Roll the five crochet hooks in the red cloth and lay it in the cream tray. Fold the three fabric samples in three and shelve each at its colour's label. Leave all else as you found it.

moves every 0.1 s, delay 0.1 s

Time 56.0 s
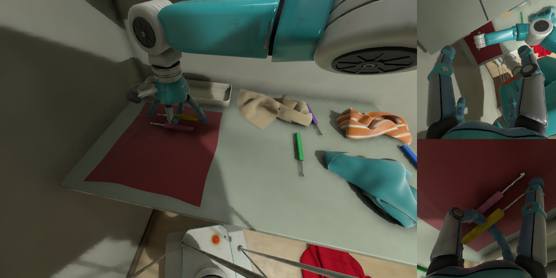C551 R476567326500600500517500599009t500489610i587500616m500511611r420500620e539502291 L479428315500600500599500514126t500573623i573500623m500427623r427500623e429408275 E492552

R497499501500501500500
hold
hold
R500502499
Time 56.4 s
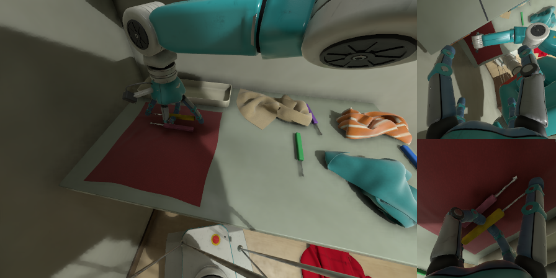C551 R474568327500600500518500598009t500489610i587500616m500511611r420500620e534499290 L479428315500600500599500514126t500573623i573500623m500427623r427500623e428408275 E492552

R501506499
R500507499
R500507499
R500503499
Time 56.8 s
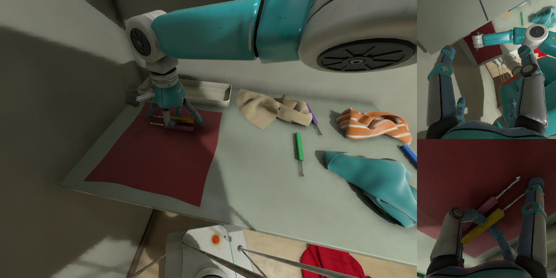C551 R474571327500600500518500598009t500489610i587500616m500511611r420500620e533500289 L479428315500600500599500514126t500573623i573500623m500427623r427500623e428408275 E492552

hold
hold
Rt500502499m500497499
Rt500500501m500499500
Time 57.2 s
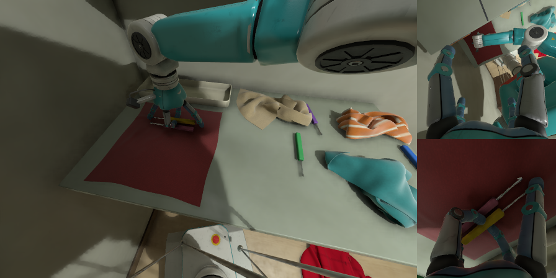C551 R474572327500600500518500598009t500489610i587500616m500511611r420500620e532500289 L479428315500600500599500514126t500573623i573500623m500427623r427500623e428408275 E492552

Rt500498500m500502500
Rt500497500m500503500
Rt500496499m500504499
hold
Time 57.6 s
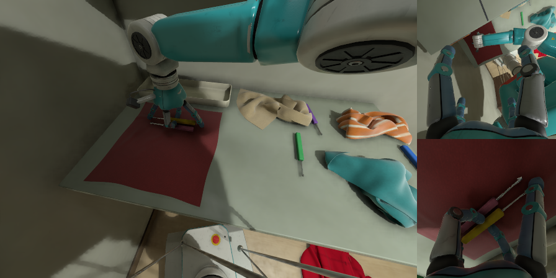C551 R474572327500600500518500598014t500486611i586500617m500513611r420500620e532500289 L479428315500600500599500514126t500573623i573500623m500427623r427500623e428408275 E492552

Rt500498500i505500496r492500495
Rm500502500r489500493
Ri506500496m500501501r489500493
Ri507500494r490500493
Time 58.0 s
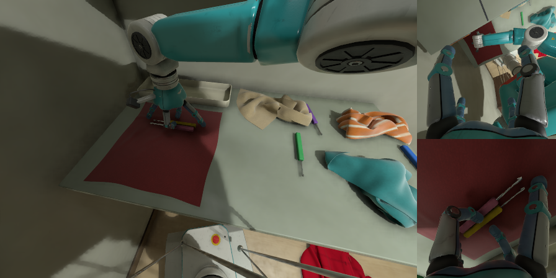C551 R474572327500600500518500598019t500484611i590500614m500516610r413500615e532500289 L479428315500600500599500514126t500573623i573500623m500427623r427500623e428408275 E492552

hold
Rr496500496
Ri502500498
Rr497500497
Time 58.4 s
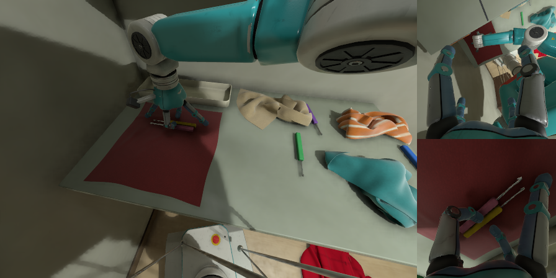C551 R474572327500600500518500598020t500484611i593500612m500517611r406500611e532500289 L479428315500600500599500514126t500573623i573500623m500427623r427500623e428408275 E492552

Rr498500498
R500493499t500498500i502500498m500502500r498500498
R500485499i502500498
R506478497500497500500t500497500i502500498m500503500
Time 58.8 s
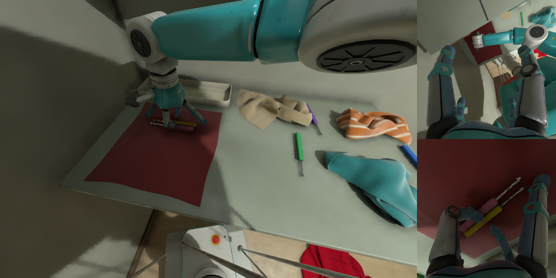C551 R474570327500600500518500598021t500483611i591500613m500517611r407500612e533500289 L479428315500600500599500514126t500573623i573500623m500427623r427500623e429408275 E492552

R517475490500492500500r498500498e535506514
R527478485500487500500m500501500r496500496e546509514
R533484483500484500500i504500497
R536489482499483500500
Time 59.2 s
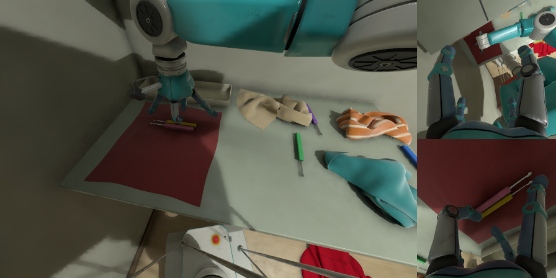C551 R482561323500600500504500600025t500481611i590500614m500519611r408500612e546502294 L479428315500600500599500514126t500573623i573500623m500427623r427500623e428408275 E492552

R536491482499483500500
R536492482500483500500i503500497
R536493483500483500500i503500497
R536494484500483500500i503500497
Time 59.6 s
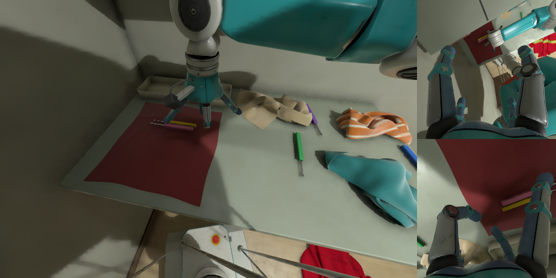C551 R498558315499600500478500598025t500480611i593500611m500519611r408500612e566506296 L479428315500600500599500514126t500573623i573500623m500427623r427500623e428408275 E492552

R536495485499483499500i502500498
R536497487499483499500
R535498490500483500500
R535499491500483500500i502500498
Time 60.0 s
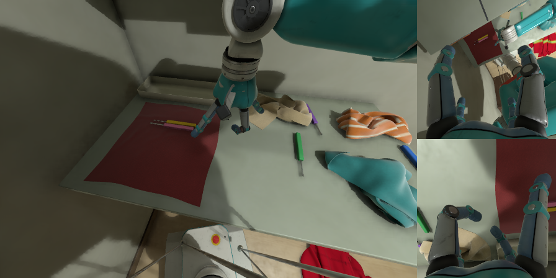C551 R514557310500600500454500589025t500480611i592500612m500519611r408500612e583506295 L479428315500600500599500514126t500573623i573500623m500427623r427500623e428408275 E492552

R536499491500482500500i502500498e536488495
R536499492500483500500i502500498
R536500493500483500500
R535501493499483500500
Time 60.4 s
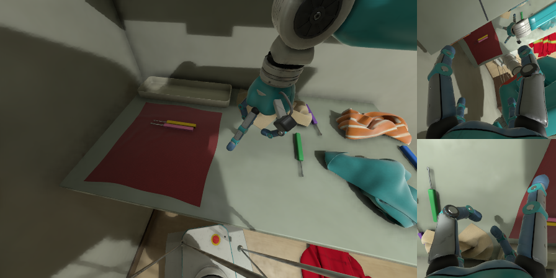C551 R529558306500600500433500574025t500480611i590500614m500519611r408500612e599502292 L479429315500600500599500514126t500573623i573500623m500427623r427500623e428409275 E492552

R535502493499483499500i504500497
R534503493500483499500
R533503493500483500500
R534503493500483500500i503500497
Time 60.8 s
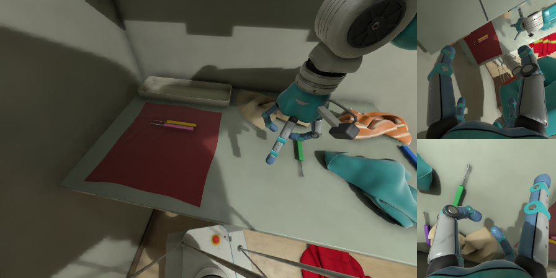C551 R544560303500600500416500554025t500480611i592500612m500519611r408500612e612496287 L479429315500600500599500514126t500573623i573500623m500427623r427500623e428409275 E492552

R534503494500483500500i503500497
R529503495500485500500i503500497
R522504496500488500500i502500498
R514503497500492500500
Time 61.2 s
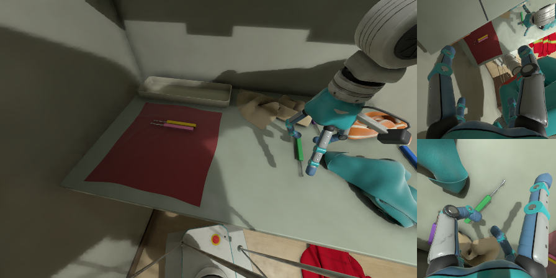C551 R558562301500600500405500532025t500480611i593500612m500519611r408500612e624490281 L479429315500600500599500514126t500573623i573500623m500427623r427500623e428409275 E492552

hold
Ri502500498
R500498500i504500496
hold
R500501500
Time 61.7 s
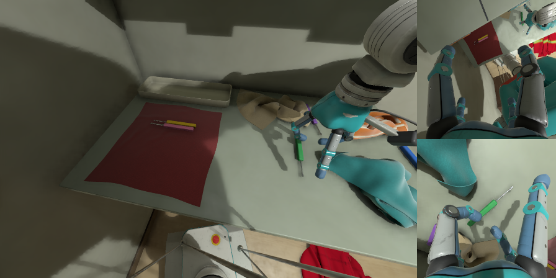C551 R560563301500600499404500527025t500480611i591500613m500519611r408500612e626488279 L479429315500600500599500514126t500573623i573500623m500427623r427500623e428409275 E492552

R500505500
R500509499
R499511499
R500511500
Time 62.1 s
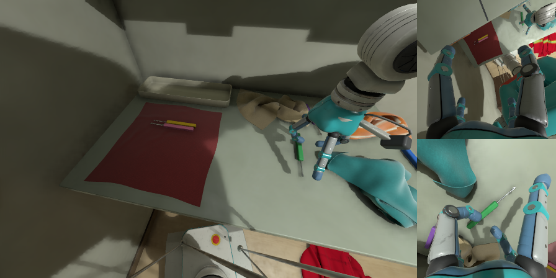C551 R560566301500600499404500528025t500480611i592500612m500519611r408500612e626490279 L479429315500600500599500514126t500573623i573500623m500427623r427500623e428409275 E492552

R501511501
R501511501
R499511501
R500511501
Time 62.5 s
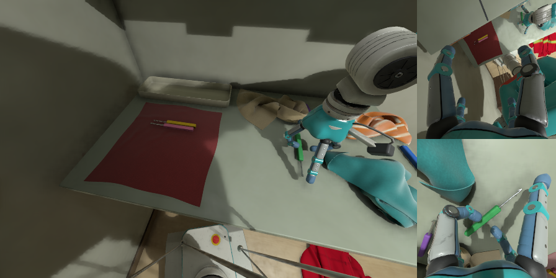C551 R560572302500600499404500528025t500480611i592500612m500519611r408500612e624493278 L479429315500600500599500514126t500573623i573500623m500427623r427500623e428409275 E492552

R501510500500499500500
R500507499
R500503499
hold
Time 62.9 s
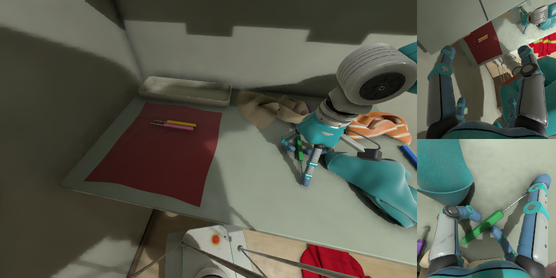C551 R560576302500600499404500527025t500480611i592500612m500519611r408500612e623495278 L479429315500600500599500514126t500573623i573500623m500427623r427500623e428409275 E492552

Rr496500496
hold
Rr495500495
hold
R500499500r495500495
Rr497500497
Ri504500496m500501500r498500498
Ri505500496
Ri505500495
Rt500504500i504500497m500496500r497500497
Rt500505500
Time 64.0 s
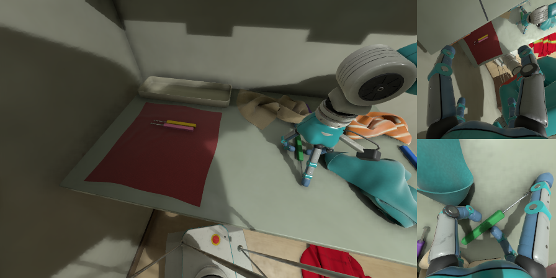C551 R560576302500600499404500527026t500480611i594500611m500519611r407500611e623496278 L479429315500600500599500514126t500573623i573500623m500427623r427500623e428409275 E492552

Rm500495500
Rt500504500m500495500
Rt500504500m500495500
Rt500504500m500495500
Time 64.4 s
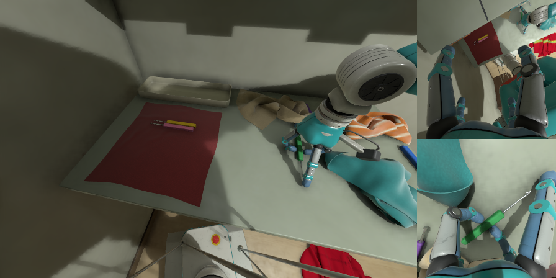C551 R560576302500600499404500527016t500485611i596500609m500515611r407500611e623496278 L479429315500600500599500514126t500573623i573500623m500427623r427500623e428409275 E492552

Rt500504500m500495500
Rt500500499m500499499
R500495500t500503498i498500502m500495497r499500499
R501491500t500504497i495500504m500494496r502500501
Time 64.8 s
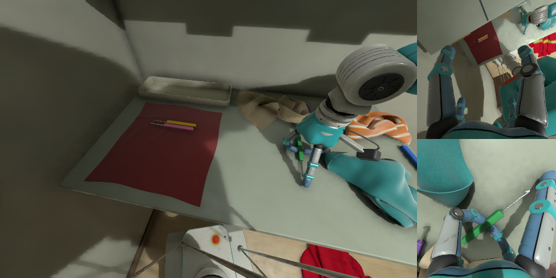C551 R560576302500600499404500527011t500488611i596500608m500512611r407500611e623496278 L479429315500600500599500514126t500573623i573500623m500427623r427500623e428409275 E492552

R501489500r503500503
R501490499i495500504r503500503
R500493499i495500504r502500502
Ri495500504
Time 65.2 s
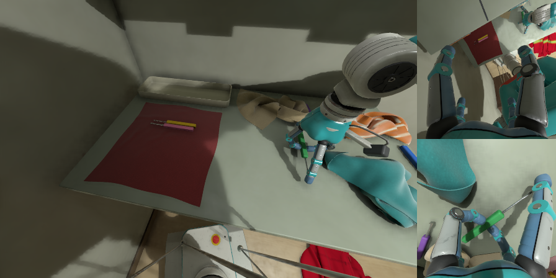C551 R561572302500600499404500527009t500489611i591500613m500511611r411500615e624494278 L479429315500600500599500514126t500573623i573500623m500427623r427500623e428409275 E492552

Ri494500504r502500501
hold
R499497500500501500500i496500502r502500501
R493492500500504500500i495500503r504500502
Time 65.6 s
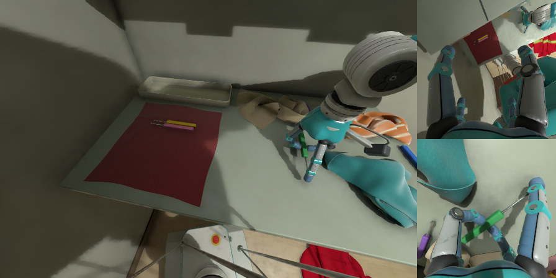C551 R561572302500600499404500527009t500489611i586500616m500511611r414500616e624494278 L479429315500600500599500514126t500573623i573500623m500427623r427500623e428409275 E492552

R485485501501507500500
R475478503501511500500t500503498i494500503r504500502
R468476504500515500500t500502499i496500502m500496498
R466482505500518500500i498500501r500500501
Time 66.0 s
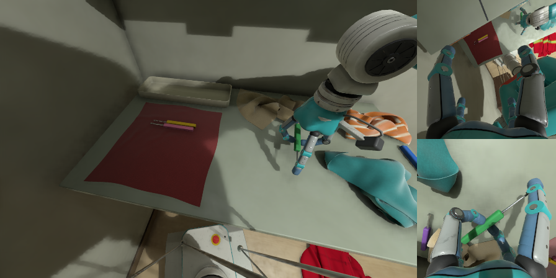C551 R553566303500600500408500540009t500489611i584500617m500511611r418500618e621494281 L479429315500600500599500514126t500573623i573500623m500427623r427500623e428409275 E492552

R466490505500519500500i499500501r499500499
R468496505500518500500
R470498504500518500500i499500501r495500497
R472498504500518500500
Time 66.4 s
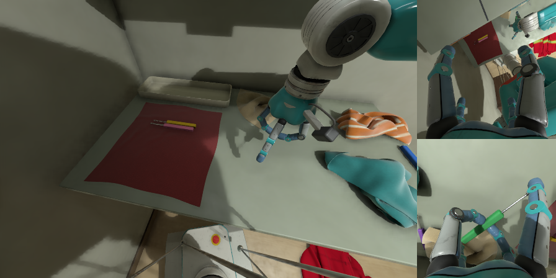C551 R538562306500600500423500563009t500489611i585500617m500511611r418500620e609500287 L479429315500600500599500514126t500573623i573500623m500427623r427500623e428408275 E492552

R473497505500518500500
R473498505500518500500e475508508
R474499505501518500500
R474499505501518500500
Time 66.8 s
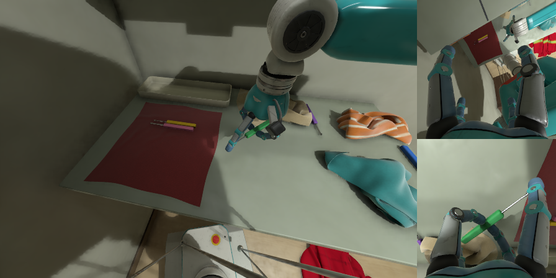C551 R526562308500600499443501582009t500489611i586500617m500511611r413500616e598505290 L479428315500600500599500514126t500573623i573500623m500427623r427500623e428408275 E492552

R473498505500518500500
R472498505500518501500
R471498505501518500500
R469498506501518500500
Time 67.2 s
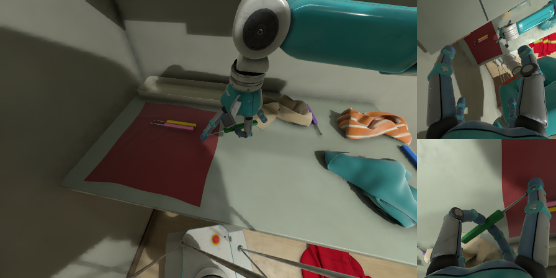C551 R514562310500600500468500595009t500489611i586500617m500511611r413500616e586508292 L479428315500600500599500514126t500573623i573500623m500427623r427500623e428408275 E492552

R466498506500518500500
R463498507500518500500
R460499507500518500500
R458500508501515501500
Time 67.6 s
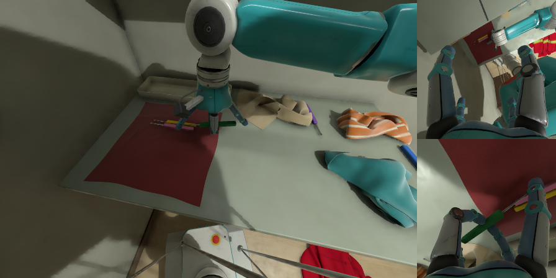C551 R499562313500600499495501600009t500489611i586500617m500511611r413500616e570510293 L479428315500600500599500514126t500573623i573500623m500427623r427500623e428408275 E492552

R457502510501513501500
R458506510500511500500
R459510509500508500500t500503498m500495497
R466510507501506500500t500504498i497500501m500494497
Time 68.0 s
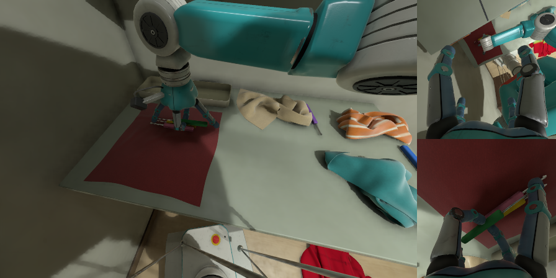C551 R480565318500600499514501599009t500489611i586500617m500511611r413500616e550508291 L479428315500600500599500514126t500573623i573500623m500427623r427500623e428408275 E492552

R476507505501504500500i497500502r499500499
R488503502i496500502
Rt500503498i495500503m500495497
Ri497500502m500496497
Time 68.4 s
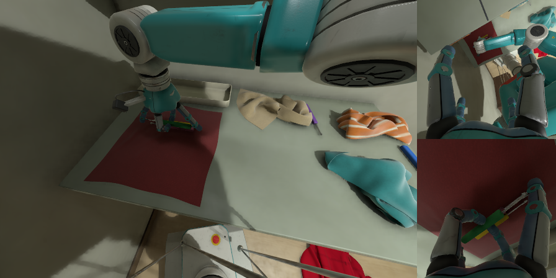C551 R471568320500600499518500598009t500489611i584500617m500511611r415500617e535503288 L479428315500600500599500514126t500573623i573500623m500427623r427500623e429408275 E492552

Ri499500501r496500497
hold
R501502499i499500500
R501506499
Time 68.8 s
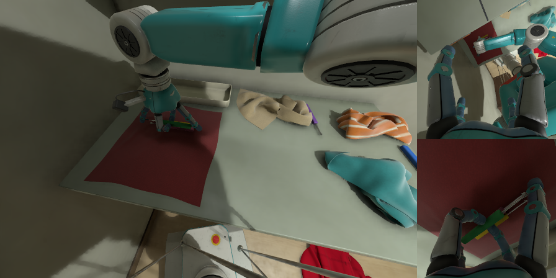C551 R471568320500600500518500598009t500489611i585500617m500511611r415500617e535503288 L479428315500600500599500514126t500573623i573500623m500427623r427500623e428408275 E492552

R500508499
R500507499
R500504499
R500500499
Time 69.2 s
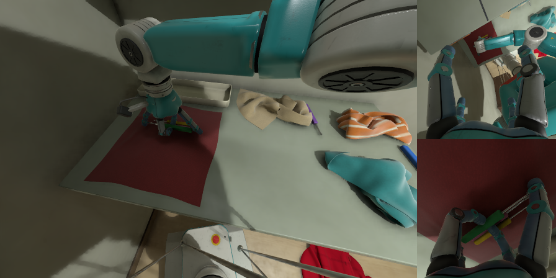C551 R472572319500600500518500598009t500489611i585500617m500511611r414500617e535504287 L479428315500600500599500514126t500573623i573500623m500427623r427500623e428408275 E492552

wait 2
Rt500502499i499500501m500497498r497500498
Rt500501500i500500501m500499500r499500499
Rt500499500i499500500m500501500r499500500
Rt500498500i500500499m500502500r501500501
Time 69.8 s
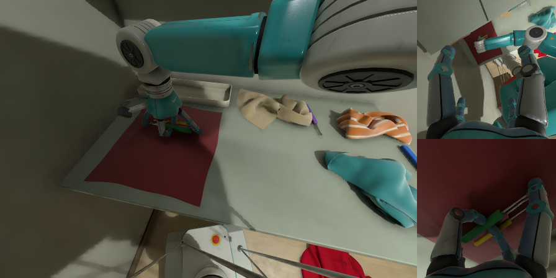C551 R472572319500600500518500598010t500489611i586500616m500512611r413500616e534504287 L479428315500600500599500514126t500573623i573500623m500427623r427500623e428408275 E492552

Rt500496499i501500499m500503499
Rt500496499i500500499m500504499
Ri502500499m500503500r499500499
Rt500498500i505500497r494500496
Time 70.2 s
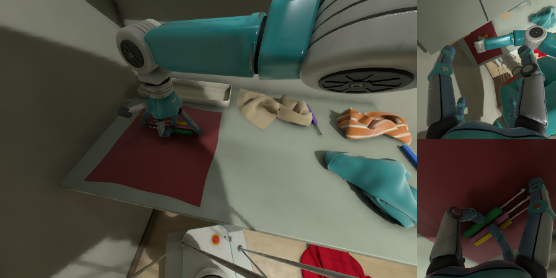C551 R472572319500600500518500598016t500485611i586500616m500514611r414500617e534504287 L479428315500600500599500514126t500573623i573500623m500427623r427500623e428408275 E492552

Rr493500495
Ri506500496r492500494
Ri506500496r494500495
Ri505500496
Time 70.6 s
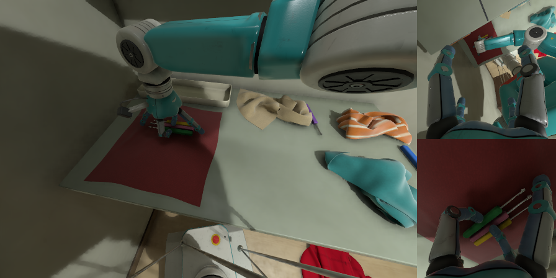C551 R472572319500600500518500598019t500483611i591500613m500516611r408500612e534504287 L479428315500600500599500514126t500573623i573500623m500427623r427500623e428408275 E492552

hold
hold
R499489499t500498500i501500499m500502500r499500499
R501479498t500497500m500503500
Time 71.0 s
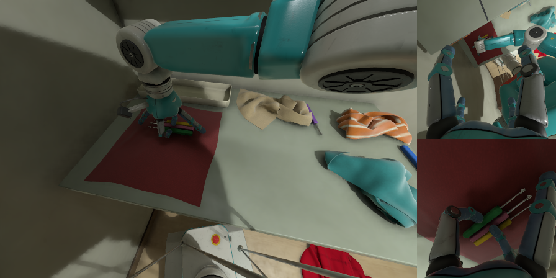C551 R472572319500600500518500598019t500483611i596500609m500516611r405500609e534504287 L479428315500600500599500514126t500573623i573500623m500427623r427500623e428408275 E492552

R511472495500497500500e523500513
R523471491500494500500r499500499
R534475487500491500500
R538482484500489500500m500501500
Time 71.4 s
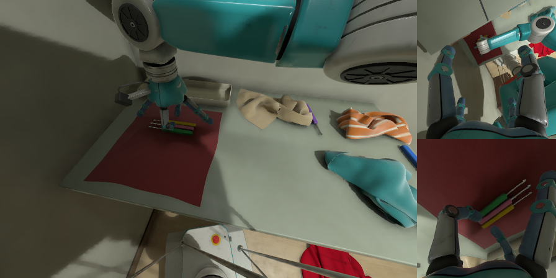C551 R478561317500600500512500599025t500481611i596500609m500519611r405500610e544505291 L479428315500600500599500514126t500573623i573500623m500427623r427500623e428408275 E492552

R539488482500488500500
R540490481499488500500
R541491483499488500500
R542492486500488499500
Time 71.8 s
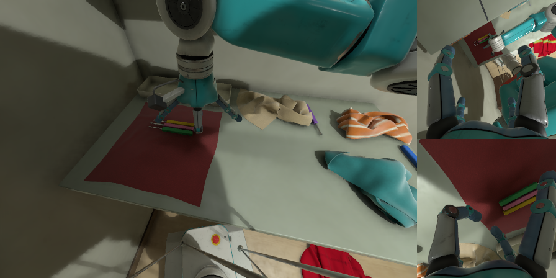C551 R496556310499600500494500600026t500480611i596500609m500520611r405500610e564509293 L479428315500600500599500514126t500573623i573500623m500427623r427500623e428408275 E492552

R541492486500488499500
R541493486499488500500e542495497
R541494488499487500500
R542494490500487500500
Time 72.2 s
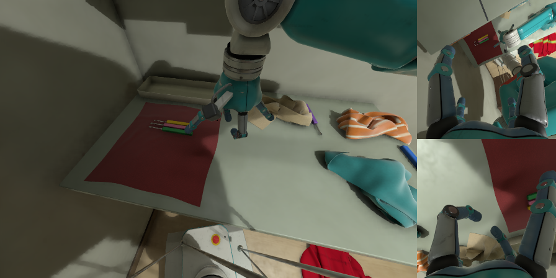C551 R514554304499600500476500597026t500480611i596500609m500520611r405500610e582510292 L479429315500600500599500514126t500573623i573500623m500427623r427500623e428409275 E492552

R543495489500486500500
R543495489500486499500
R543496489500486499500
R542497489499485500500
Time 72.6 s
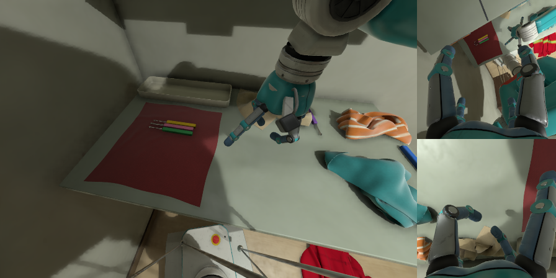C551 R533552300500600500456500590026t500480611i596500609m500520611r405500610e601506288 L479429315500600500599500514126t500573623i573500623m500427623r427500623e428409275 E492552

R543497490499485500500
R544497490500485500500
R543497490500485500500
R543496491500484500500
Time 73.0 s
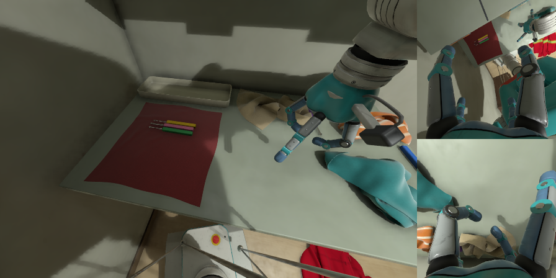C551 R552552295500600500437500577026t500480611i596500609m500520611r405500610e620497280 L479429315500600500599500514126t500573623i573500623m500427623r427500623e428409275 E492552

R543495491500485500500
R543496490500485500500
R543497490500486500500
R543497491500486500500
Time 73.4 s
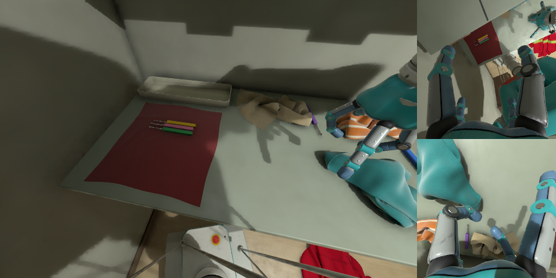C551 R570551292500600500421500561026t500480611i596500609m500520611r405500610e635484269 L479429315500600500599500514126t500573623i573500623m500427623r427500623e428409275 E492552

R543497491500486499500
R543498490500487499500
R544498490500488500500
R544498491500489500500
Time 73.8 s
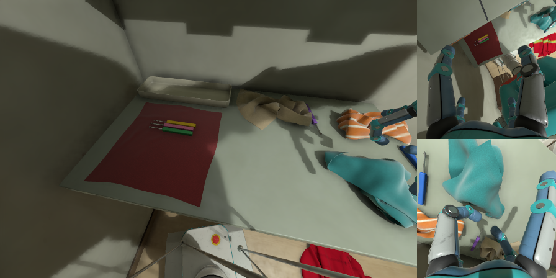C551 R589550288500600500410500544026t500480611i596500609m500520611r405500610e644466256 L479429315500600500599500514126t500573623i573500623m500427623r427500623e428409275 E492552

R544500493500490500500
R543503495500491500500
R543507498500492500500
R543511500500492500500
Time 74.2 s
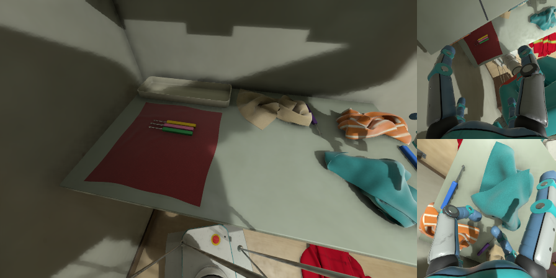C551 R608552285500600500405500530026t500480611i596500609m500520611r405500610e646450248 L479429315500600500599500514126t500573623i573500623m500427623r427500623e428409275 E492552

R541514503500493500500
R538516505500494500500
R531513504500495500500
R523508502
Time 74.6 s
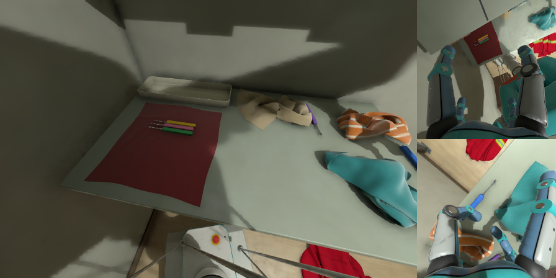C551 R625559287500600500402500521026t500480611i596500609m500520611r405500610e646448246 L479429315500600500599500514126t500573623i573500623m500427623r427500623e428409275 E492552

R512503501
R504499500500499499500
hold
hold
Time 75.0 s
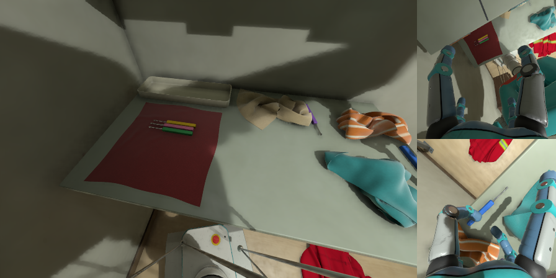C551 R630560288500600499402500518026t500480611i596500609m500520611r405500610e646450246 L479429315500600500599500514126t500573623i573500623m500427623r427500623e428409275 E492552

hold
hold
R500504500
R500509500
R500511500
